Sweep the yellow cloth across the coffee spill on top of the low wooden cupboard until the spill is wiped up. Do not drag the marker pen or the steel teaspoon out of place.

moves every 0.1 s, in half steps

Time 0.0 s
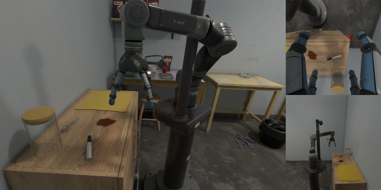C523 R497551366500600500427500431150t500414647i586500647m500586647r414500647e580504401

hold
R519486501498498500500
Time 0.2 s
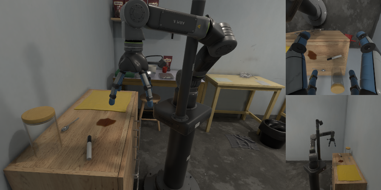C523 R497551366500600500427500431150t500414647i586500647m500586647r414500647e580504401

R548466503497496503500e549500508
R588438507491492506500e587492528
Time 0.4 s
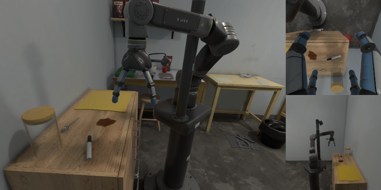C523 R500548366499600499428498430150t500414647i586500647m500586647r414500647e582504402

R622416509488488509500
R646402517484484512500
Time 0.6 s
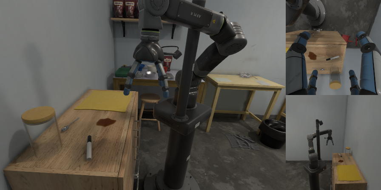C523 R511541366496600495431493428150t500414647i586500647m500586647r414500647e591503405

R656398521483484513500
R661400528481484513500
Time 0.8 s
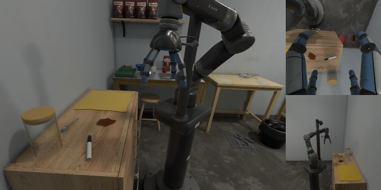C523 R523533368492599489435487425150t500414647i586500647m500586647r414500647e602502411

R662404532481484513500
R659410535479484514500
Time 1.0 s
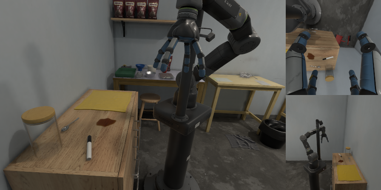C523 R536525370489598483439480423150t500414647i586500647m500586647r414500647e613503419

R649416537479486514500
R642422539479486514500e592534588
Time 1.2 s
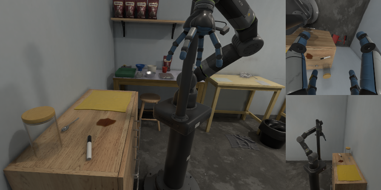C523 R549518373486596476443472423150t500414647i586500647m500586647r414500647e623506425

R645422546477486514500e585538594
R654420555475486514500e582546599
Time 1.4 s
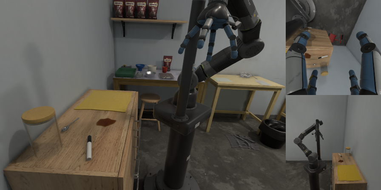C523 R560512376483593469448465423150t500414647i586500647m500586647r414500647e630509433

R656418564469486518500e579560596
R655418575466486521500e573568593
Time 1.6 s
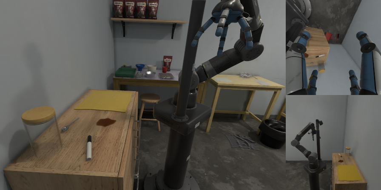C523 R573505381479589460453455424150t500414647i586500647m500586647r414500647e637513441

R648420591462486522500e564570608
R634422609458488523500e551564638
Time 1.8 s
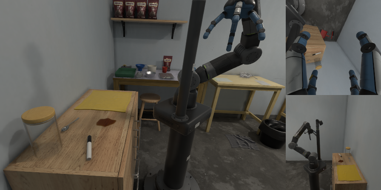C523 R585498388475583450459444428150t500414647i586500647m500586647r414500647e643519449

R604426635456492523500e539566641
R568434656454498524500e529568625
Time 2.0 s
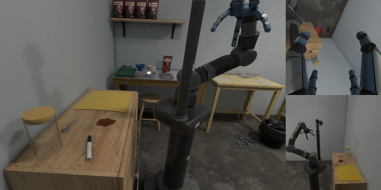C523 R594492399471574439465433435150t500414647i586500647m500586647r414500647e647524461

R521446670459504518500e518560597
R482460676466508514500e509544568
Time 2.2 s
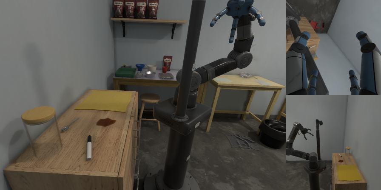C523 R595487413466564431468423444150t500414647i586500647m500586647r414500647e649530470

R442474673475512506500e498518544
R412486662484516500500e490494533
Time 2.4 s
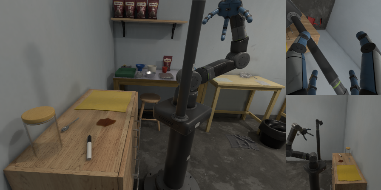C523 R591484427463558427468419451150t500414647i586500647m500586647r414500647e649533474

R383502642490518492500e481472530
R360516617496520484500e472452528
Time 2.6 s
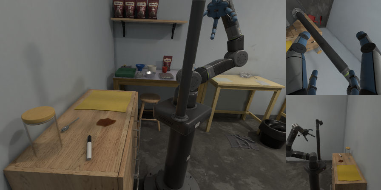C523 R581484439461556427464418456150t500414647i586500647m500586647r414500647e648531477

R338532587499520478500e464430505
R328542561502518473500
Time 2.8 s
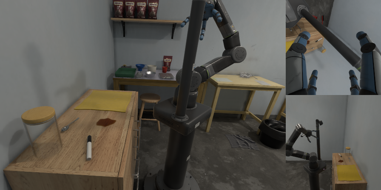C523 R572486445461558428459419458150t500414647i586500647m500586647r414500647e645527479

R319554536504516468500e445394460
R318562522506516466500e429386462
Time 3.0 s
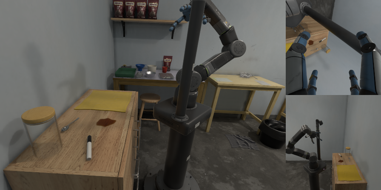C523 R554491449464562431448425459150t500414647i586500647m500586647r414500647e641519478

R318570512506514466500e415388482
R319574508508514467500e399392498
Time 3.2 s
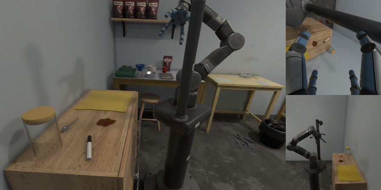C523 R539497451468567433439431461150t500414647i586500647m500586647r414500647e635509475

R320580503511512468500e383394500
R323586503515510468500e368396490
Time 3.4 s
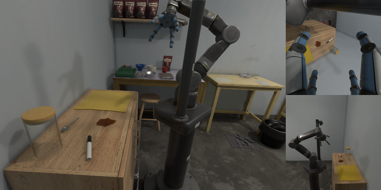C523 R525503451473571435432438461150t500414647i586500647m500586647r414500647e626501476

R326594506517508469500e353402481
R332600511520506472500e341412473
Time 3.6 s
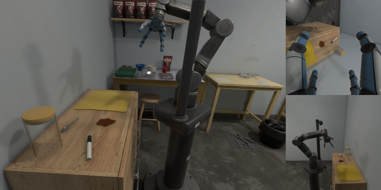C523 R511511452478576439426446459150t500414647i586500647m500586647r414500647e614492475

R336606518523504476500e332426463
R342612527527502477500e326440455
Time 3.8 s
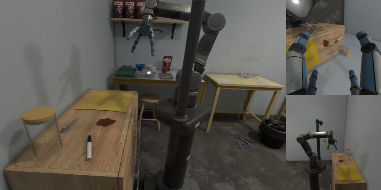C523 R498519453483581444422454457150t500414647i586500647m500586647r414500647e601486473

R348616536532500480500
R357622546537496483500
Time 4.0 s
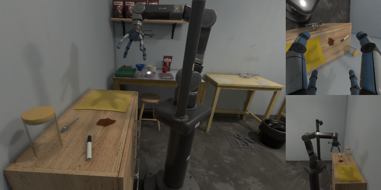C523 R486529457489587451420463453150t500414647i586500647m500586647r414500647e586481469

R365628554540494488500
R373634560543492489500
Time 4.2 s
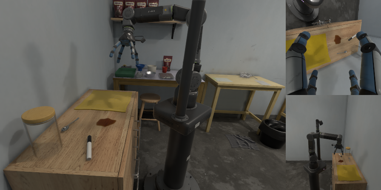C523 R478536460492591458419470449150t500414647i586500647m500586647r414500647e572480464

R381640567543490491500
R387644569542488494500
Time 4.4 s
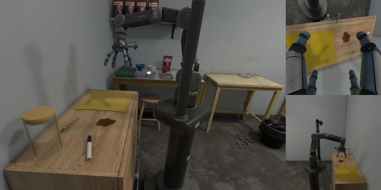C523 R466550467497596472420481443150t500414647i586500647m500586647r414500647e559481460

R396650571542488496500
R403654567538488497500e368554457
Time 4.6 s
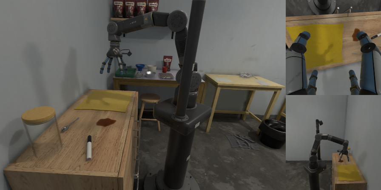C523 R460559472499598480422486439150t500414647i586500647m500586647r414500647e547484457

R411662563534488498500e368566442
R421660555529490499500e373580428
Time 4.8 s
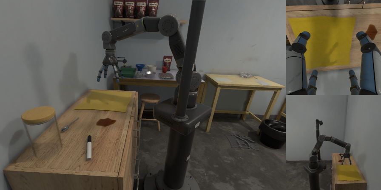C523 R453572477500599490424494436150t500414647i586500647m500586647r414500647e536489453

R436644543521492501500e392582432
R453616528515496502500e418572444
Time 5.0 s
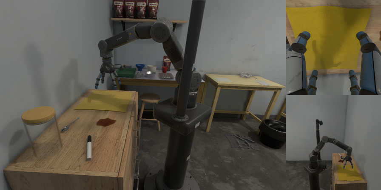C523 R446587482501600497426499433150t500414647i586500647m500586647r414500647e526496447

R471574517e450548465
hold
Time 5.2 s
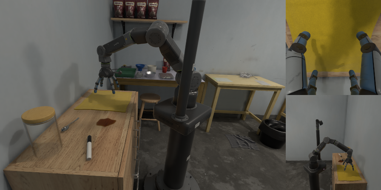C523 R443593483500600500426500433150t500414647i586500647m500586647r414500647e521501444

hold
hold
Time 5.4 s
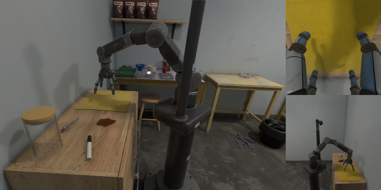C523 R443593484500600500426500433150t500414647i586500647m500586647r414500647e520502443

R500502500
hold
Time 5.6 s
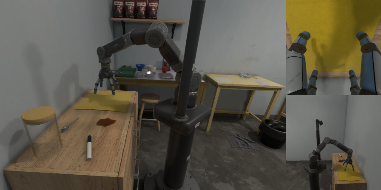C523 R443593484500600500426500433150t500414647i586500647m500586647r414500647e520502443

R500514500
R500536502e484520485
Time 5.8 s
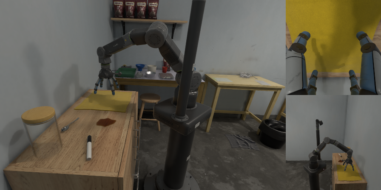C523 R443594484500600500426500433150t500414647i586500647m500586647r414500647e520502443

R500558502e475530482
R501572504
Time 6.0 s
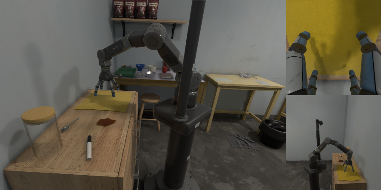C523 R443599484500600500426500433150t500414647i586500647m500586647r414500647e518504441

R501570504
R501560504
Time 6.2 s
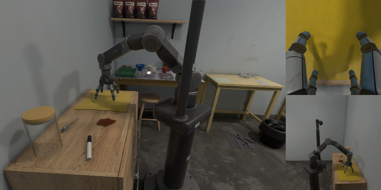C523 R443605484500600500426500433150t500414647i586500647m500586647r414500647e516507440

R500546502
R500538500
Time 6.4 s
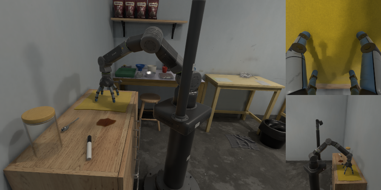C523 R443609484500600500426500433150t500414647i586500647m500586647r414500647e515508440

R500528500
hold
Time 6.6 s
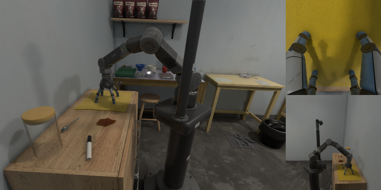C523 R443611484500600500426500433150t500414647i586500647m500586647r414500647e514509440

hold
hold
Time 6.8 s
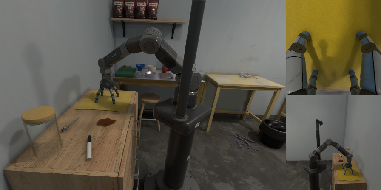C523 R443611484500600500426500433150t500414647i586500647m500586647r414500647e514509440

Rt500504500i497500500m500497500r503500500
Rt500509500i491500500m500491500r509500500
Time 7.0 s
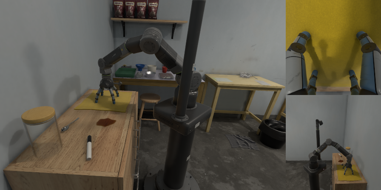C523 R443611484500600500426500433150t500415646i585500646m500585646r415500647e514509440

Rt500512500i488500500m500488500r512500500
Rt500512500i487500500m500488500r512500500
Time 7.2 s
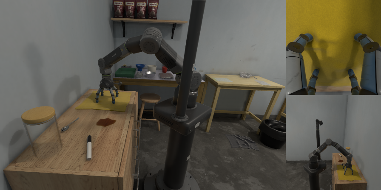C523 R443611484500600500426500433139t500423646i578500646m500577646r423500646e514509440

Rt500509500i487500500m500487500r512500500
Rt500507500i487500500m500487500r513500500
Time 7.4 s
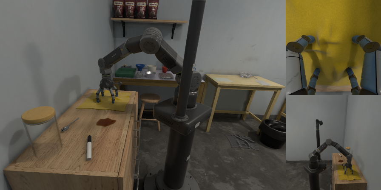C523 R443611484500600500426500433127t500428646i571500646m500571646r429500646e514509440

Rt500506500i486500500m500487500r513500500
Rt500506501i486500501m500486501r513500501
